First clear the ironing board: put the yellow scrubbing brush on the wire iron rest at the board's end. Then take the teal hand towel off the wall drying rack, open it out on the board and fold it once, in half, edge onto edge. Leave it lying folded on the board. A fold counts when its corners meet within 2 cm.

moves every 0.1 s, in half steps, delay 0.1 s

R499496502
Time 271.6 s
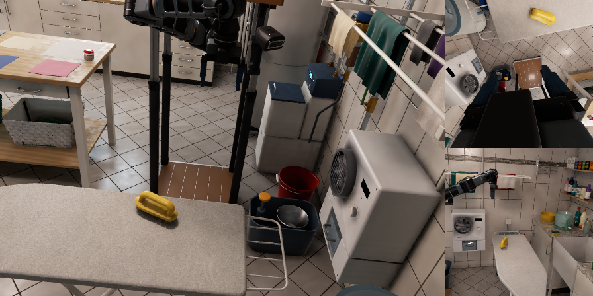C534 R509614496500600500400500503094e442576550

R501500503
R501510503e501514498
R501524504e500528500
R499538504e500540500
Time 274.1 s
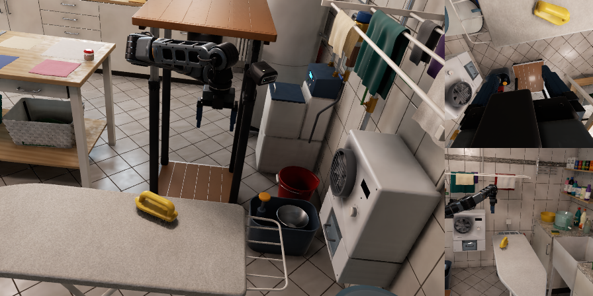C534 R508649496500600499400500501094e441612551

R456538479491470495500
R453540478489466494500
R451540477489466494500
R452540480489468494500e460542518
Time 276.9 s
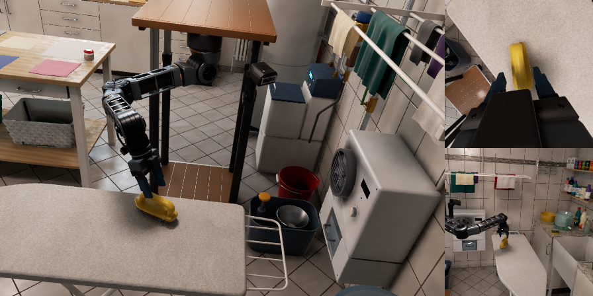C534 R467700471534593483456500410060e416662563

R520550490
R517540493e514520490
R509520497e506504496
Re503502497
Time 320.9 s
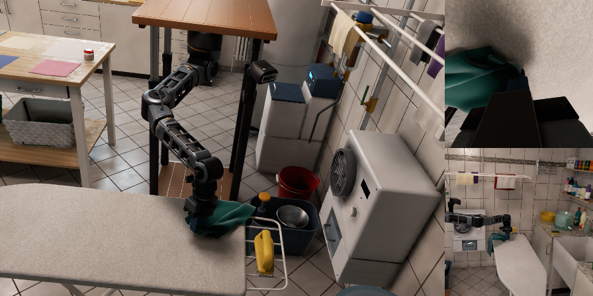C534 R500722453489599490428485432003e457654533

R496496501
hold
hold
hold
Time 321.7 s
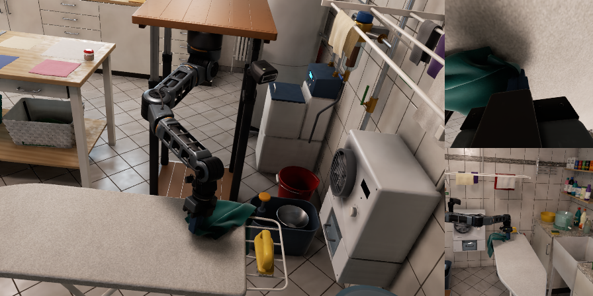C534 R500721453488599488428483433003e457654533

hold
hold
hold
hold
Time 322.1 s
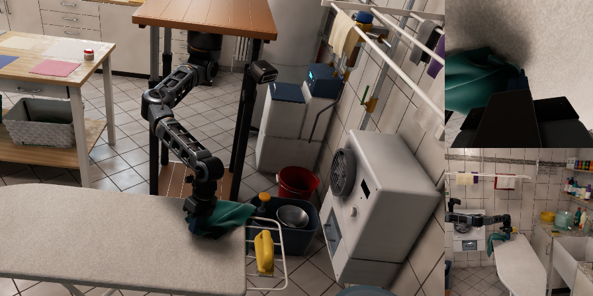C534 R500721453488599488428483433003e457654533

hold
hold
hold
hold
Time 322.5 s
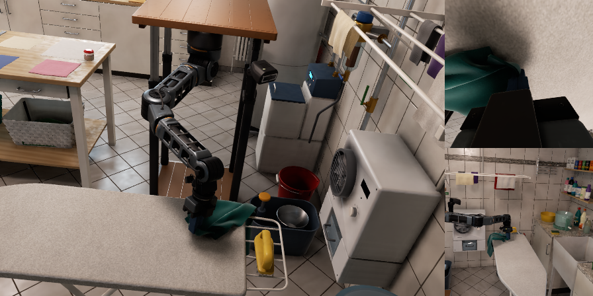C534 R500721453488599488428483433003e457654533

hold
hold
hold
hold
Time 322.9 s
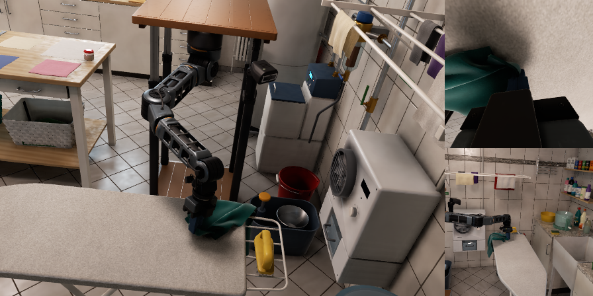C534 R500721453488599488428483433003e457654533

hold
hold
hold
hold
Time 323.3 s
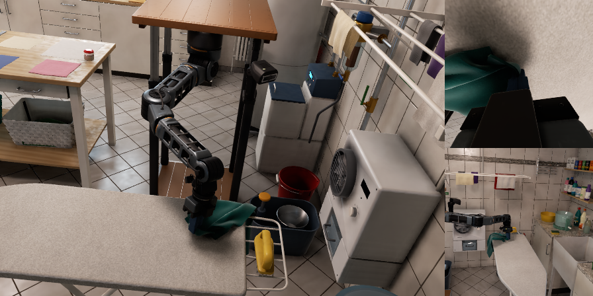C534 R500722453488599488428483433003e457654533

hold
hold
hold
hold
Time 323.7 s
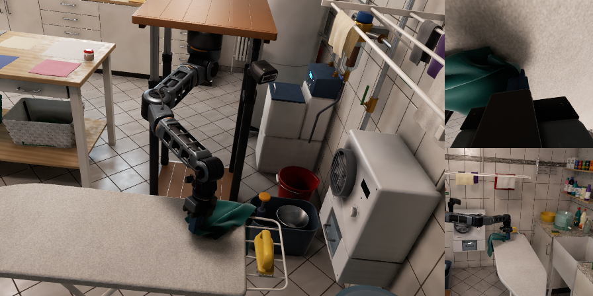C534 R500722453488599488428483433003e457654533

hold
hold
hold
hold
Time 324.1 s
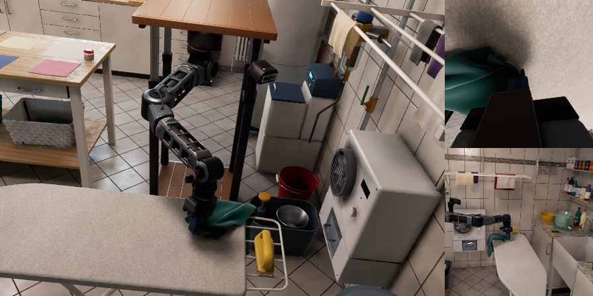C534 R500722453488599488428483433003e457654533

hold
hold
hold
hold
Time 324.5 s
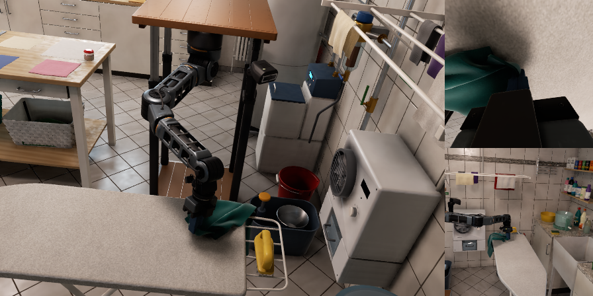C534 R500722453488599488428483433003e457654533

hold
hold
hold
hold
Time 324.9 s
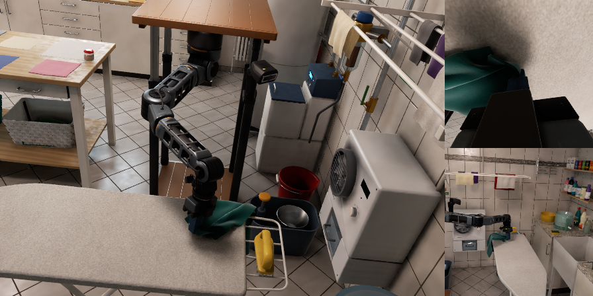C534 R500722453488599488428483433003e457654533

hold
hold
hold
hold
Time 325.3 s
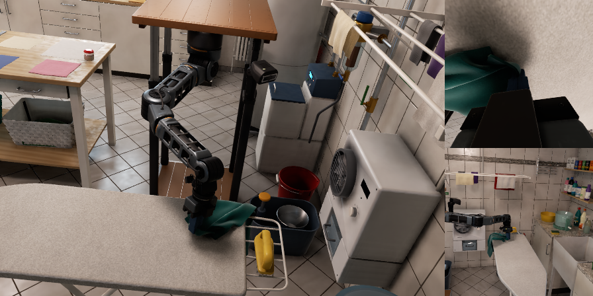C534 R500722453488599488428483433003e457654533

hold
hold
hold
hold
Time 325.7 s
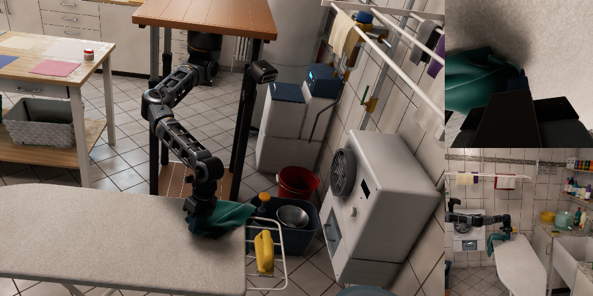C534 R500722453488599488428483433003e457654533

hold
hold
hold
hold
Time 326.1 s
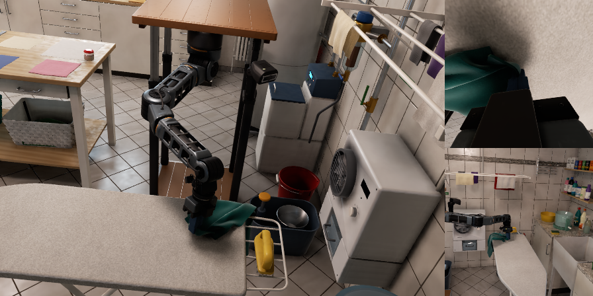C534 R500722453488599488428483433003e457654533

hold
hold
hold
hold
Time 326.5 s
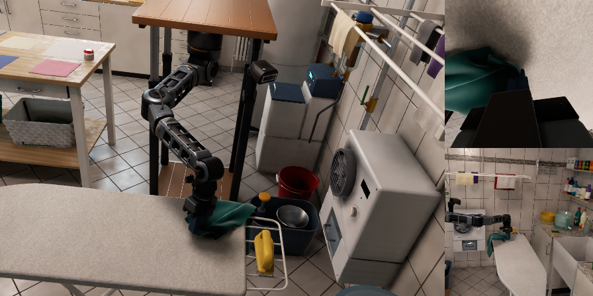C534 R500722453488599488428483433003e457654533

hold
hold
hold
hold
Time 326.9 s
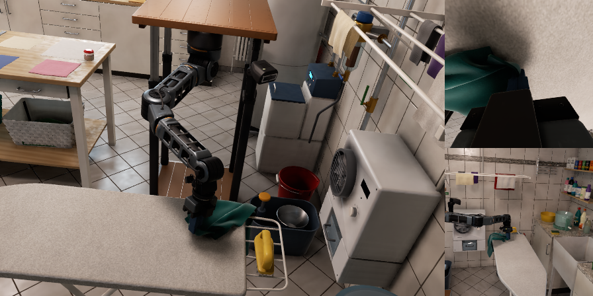C534 R500722453488599488428483433003e457654533

hold
hold
hold
hold
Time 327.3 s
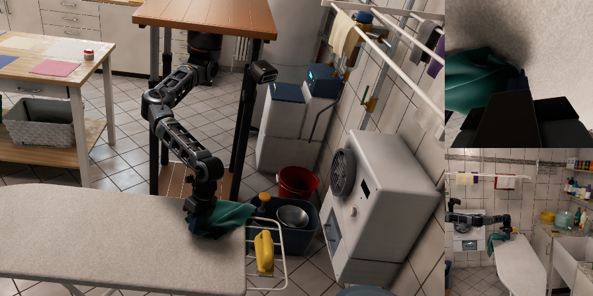C534 R500722453488599488428483433003e457654533

hold
hold
hold
hold
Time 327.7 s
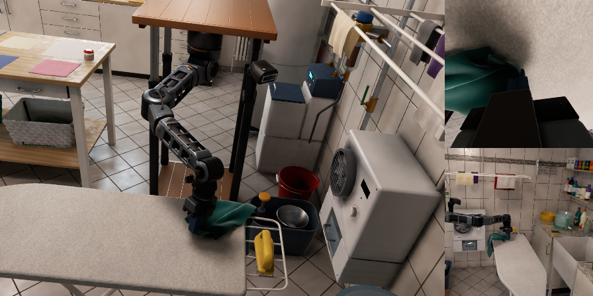C534 R500722453488599488428483433003e457654533

hold
hold
hold
hold
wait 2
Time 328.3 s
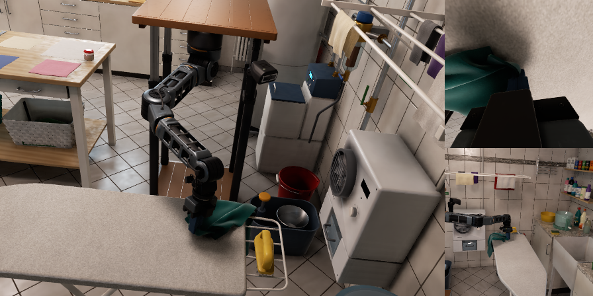C534 R500722453488599488428483433003e457654533

hold
R481496481494498506500
R461494459487496513500
R447494444482494517500
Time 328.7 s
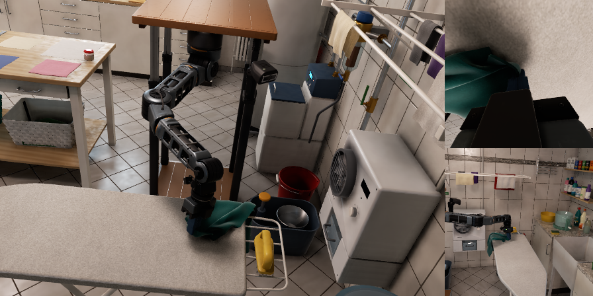C534 R497721450485598485429479432003e457654533

R441492436478492520500e515490492
R436490432477492524500
R440488433476492521500
R441490436476492521500
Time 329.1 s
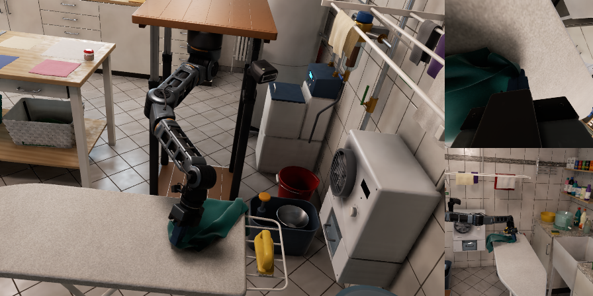C534 R485721436473592471437460433003e460652532

R446490440477492520500
R454492442475490519500
R455490445475490519500
R458490448475490519500
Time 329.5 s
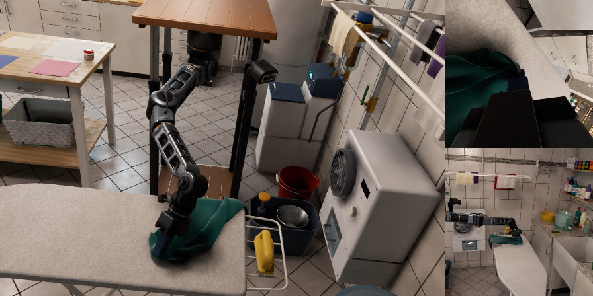C534 R474720423463581454448441438003e462654531

R460490451475488517500e505508497
R458490450477488518500
R453488451477490518500
R443490462478494516500
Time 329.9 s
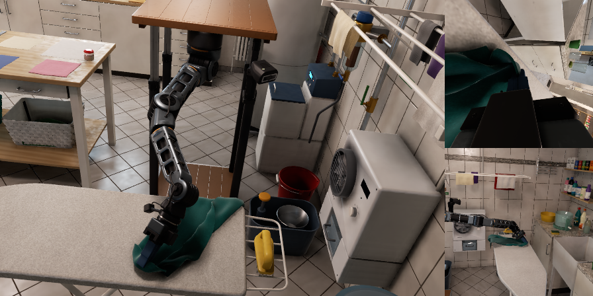C534 R465718411458567439461426445003e464656531

R427490473477500513500
R415492490482508509500
R413494507488512504500
R410492516491516501500e471502511
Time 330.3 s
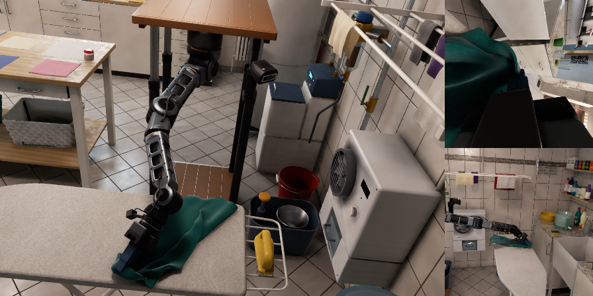C534 R449718407452555432466416456003e463661532

R408494522492518499500e472500509
R411494525494518498500e471500511
R415496533496520494500
R418498542497522491500
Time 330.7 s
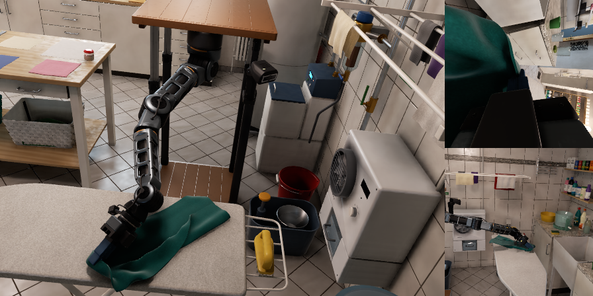C534 R430717411444553436460415465003e456661534

R425498549500522487500
R425498553501524485500
R430500552503524484500
R437500549503520486500e465492518
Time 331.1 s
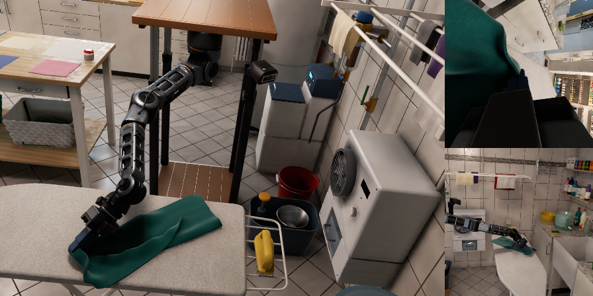C534 R413718421439558446447420473003e445660539

R453500539502516488500e474492514
R473498523e487498506
R493496508501504498500
hold
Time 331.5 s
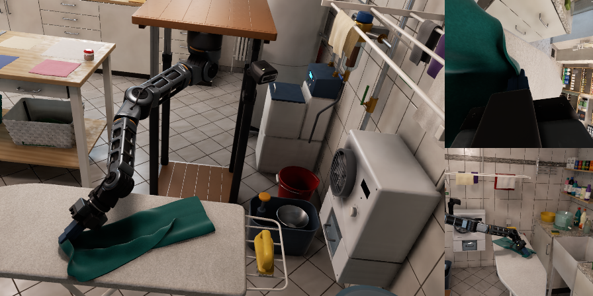C534 R405718428439563452440424477003e439658543

hold
hold
R499496502
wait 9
R499488516503504492500
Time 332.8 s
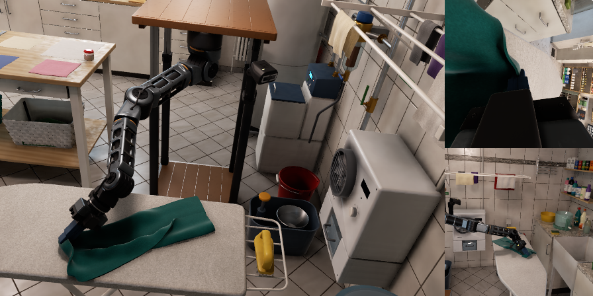C534 R405718428438563453439424477003e439658542

R494482530506506483500
R491474539508510477500
R492472544510512476500
R492472548511512474500
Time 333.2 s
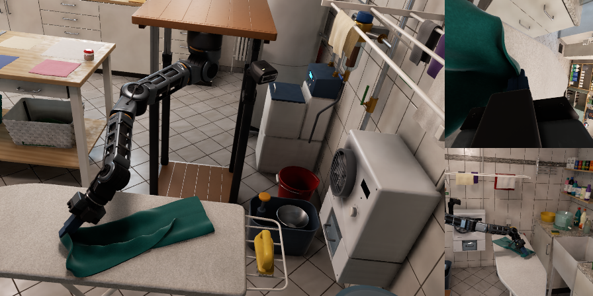C534 R404715433443570457431431477003e434655545

R494470549511510472500
R494470549511510472500
R496472549511512472500
R498472550513510473500
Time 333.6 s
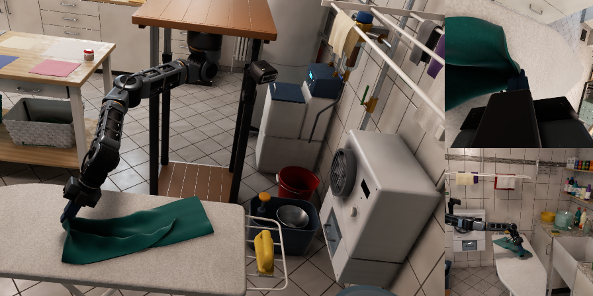C534 R403710442455583468418447479003e428651551

R500470551513510475500
R501470553513510475500e481472519
R503470554513510473500
R503468554513510473500
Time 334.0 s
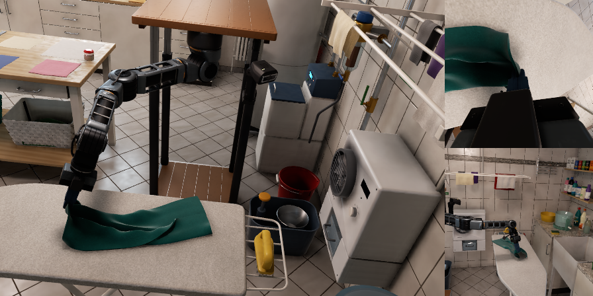C534 R402704453469593478408465481003e422646555

R504470552513510473500
R501468553513512473500
R503470554513512473500
R503470554513510473500
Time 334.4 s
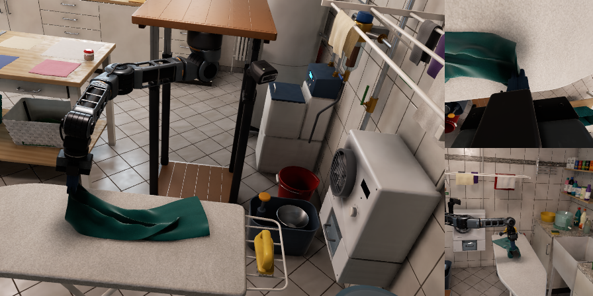C534 R402699464487598489402485486003e419644559

R503470554513510473500
R506472553509512473500e480492521
R503478554507512473500e476494528
R503484554504514474500
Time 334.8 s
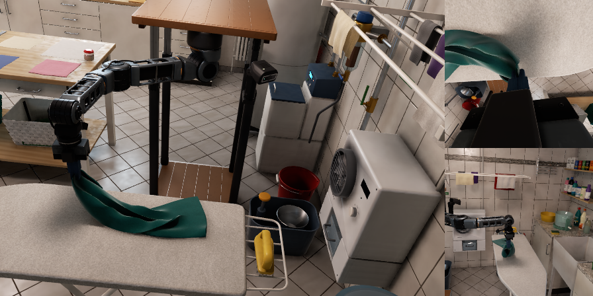C534 R403693475505600497400505494003e415643564

R504490552503516473500
R502492549500518475500
R502494549498518474500
R504496550498518474500
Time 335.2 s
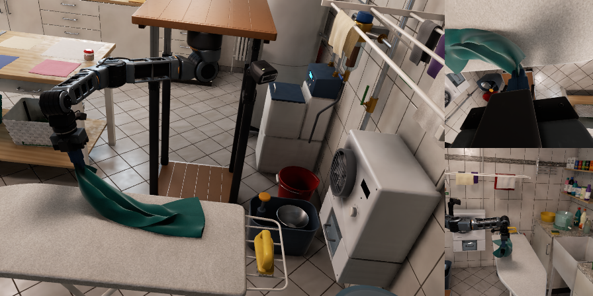C534 R403691485523597497403523505003e408645574

R502496549498516474500
R502494543499514478500
R504494533499512483500
R504496518499506489500
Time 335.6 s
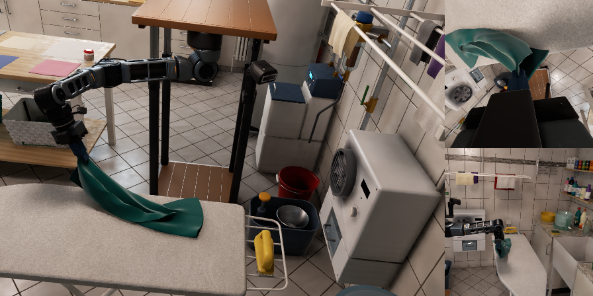C534 R403691495539592492410540516003e401651585

hold
hold
hold
hold
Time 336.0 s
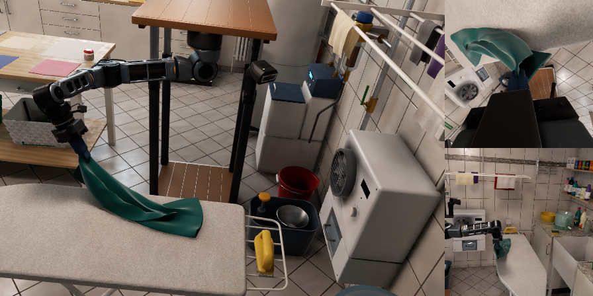C534 R404691497543590491412544518003e400653588

R501494503
hold
hold
hold
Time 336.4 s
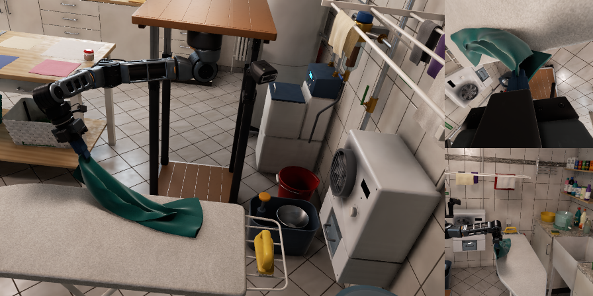C534 R404691497543590491412544518003e400653588

hold
hold
hold
hold
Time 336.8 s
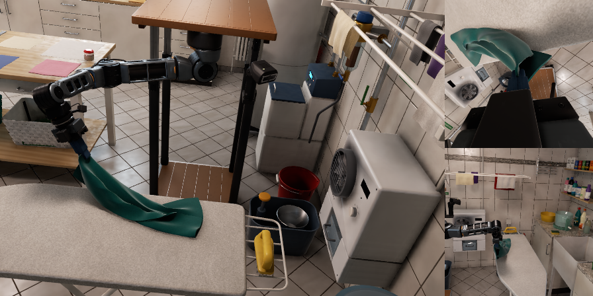C534 R404691497543590491412544518003e400653588

hold
hold
hold
hold
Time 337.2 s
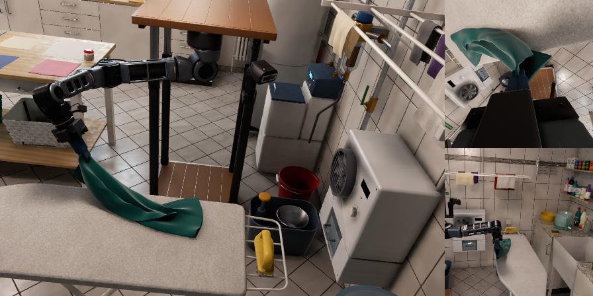C534 R404691497543590491412544518003e400653588

R491502478e513492468
R480510453500498500500e530490436
R475522441500496500500e544492413
R475532449499496502500
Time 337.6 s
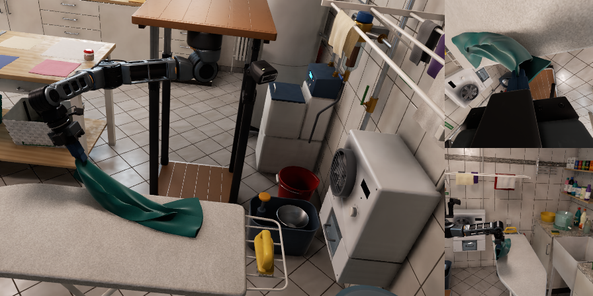C534 R401692492544590492412544517003e403652581

R488542492499502502500
R502546539499510502500
R509536573500516500500
R517526582501518498500e452536612
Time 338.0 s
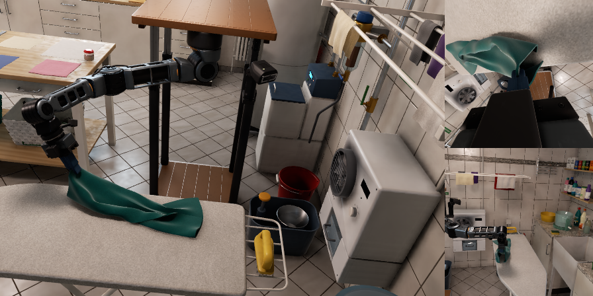C534 R398701489542590491412543519003e405655578

R518530584501520498500e461536611
R518538578501520498500e473540605
R518548567501520498500e483540589
R516552554500518500500
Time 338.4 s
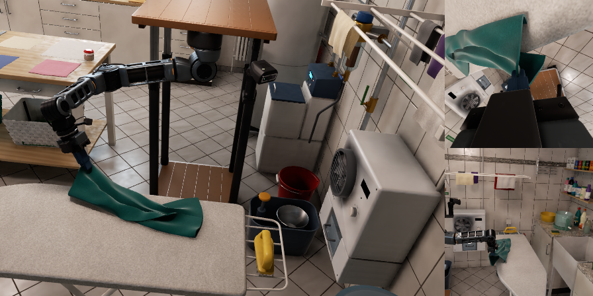C534 R402709506541590485416544531003e396664602

R513552542500514500500
R509542528500510500500
R506522515
R502506507
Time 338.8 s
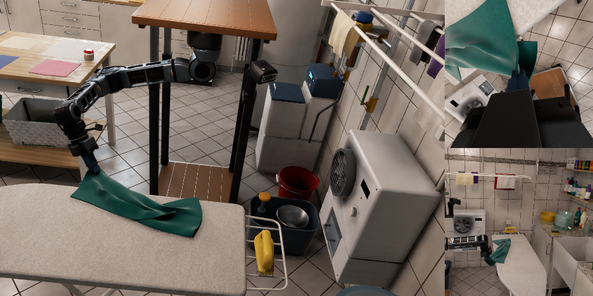C534 R404720514539590480419544540003e395672614

hold
hold
R501496503
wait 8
R499500502
R499516497
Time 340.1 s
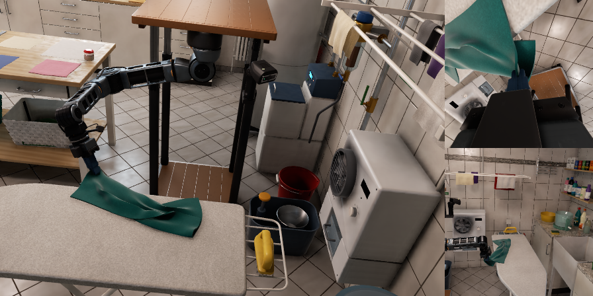C534 R404721515539590480420544540003e395673615

R497534491
R493542483
R492542478500502500500e508514475
R491534476
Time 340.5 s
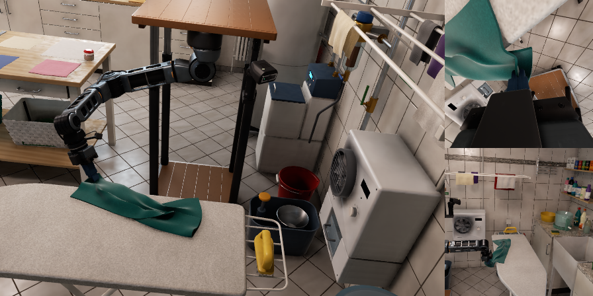C534 R403729512539590480420544540003e397676612

R491524478500500500527
R496514486
R499504496501502503500
hold
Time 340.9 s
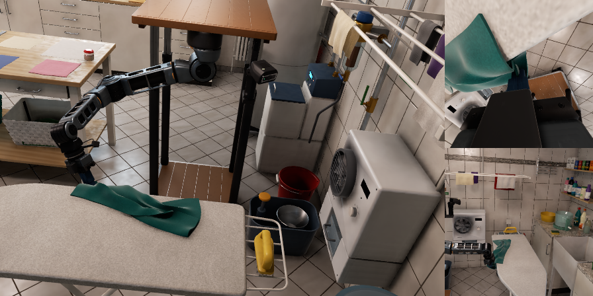C534 R402734508540589480420545540003e398678607

hold
hold
hold
hold
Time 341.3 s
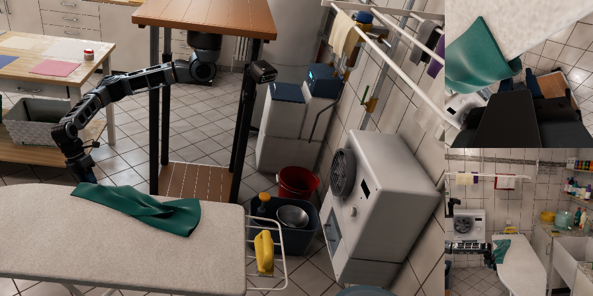C534 R402734508539590480420544541030e398678606

R501492503497500501540
R499472504496498507540
R496448505494496513540
R496424507489496521540
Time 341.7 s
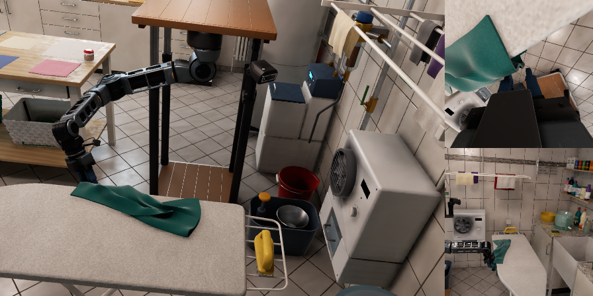C534 R401731508536591479418542539030e398677608

R494414504485496527540e482448534
R499430489482498528540
R507454473482500530533
R513472462480502529500
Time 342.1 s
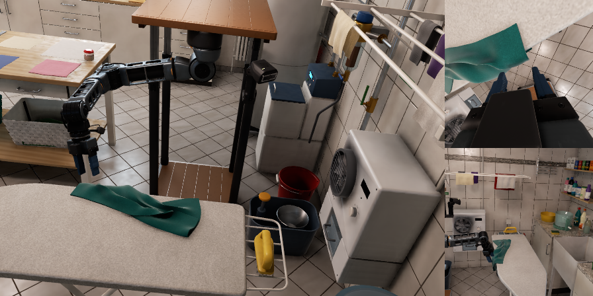C534 R401716507518593469410529533060e395668614

R514478458478504528500
R514480458478504528500
R514480458478504528500e500490487
R514480458480504527500
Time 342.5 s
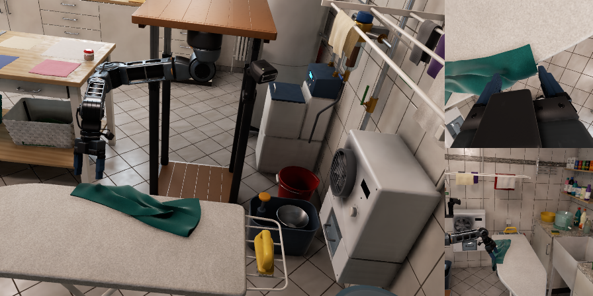C534 R403712498497589454407514533080e394666613

R514480458480502527500
R513484467482502521500
R510486478487502515500
R506490489493502508500
